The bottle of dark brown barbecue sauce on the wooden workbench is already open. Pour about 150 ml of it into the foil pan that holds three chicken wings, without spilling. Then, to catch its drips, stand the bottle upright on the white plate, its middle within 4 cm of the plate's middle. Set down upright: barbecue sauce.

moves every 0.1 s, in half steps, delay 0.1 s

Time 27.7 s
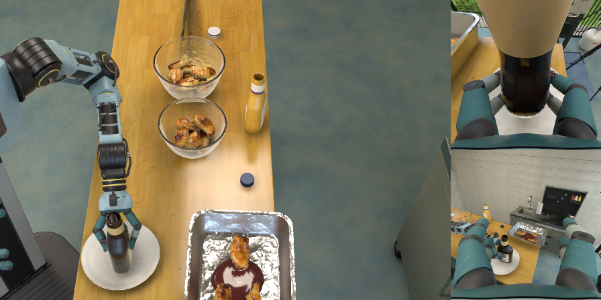C552 R400757398594507533533487407112t519434631i519566631m481566631r481434631e320821401 L443840438510557419401500488044t519530630i519470631m481470631r481529631e419809557

Lt500480494i500532488m500532488r500469488
Lt500496500i500510498m500510498r500491498
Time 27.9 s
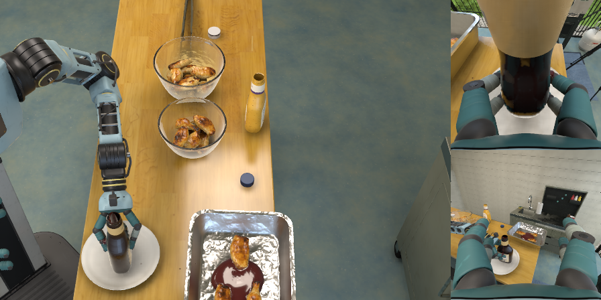C552 R400757398594507533533487407112t519434631i519566631m481566631r481434631e320821401 L443840438510557419401500488044t519530630i519470631m481470631r481530631e419809557

Lt500509501i500492500m500492500r500509500
Lt500511501i500489500m500489500r500512500
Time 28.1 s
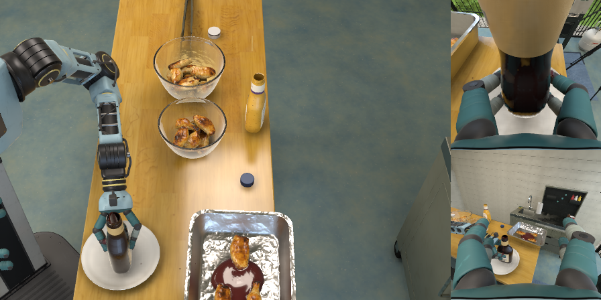C552 R400757398594507533533487407112t519434631i519566631m481566631r481434631e320821401 L443840438510557419401500488047t519532631i519469631m481469631r481532631e419809557

Lt500512500i500488500m500488500r500512500
Lt500506500i500492500m500492500r500507500
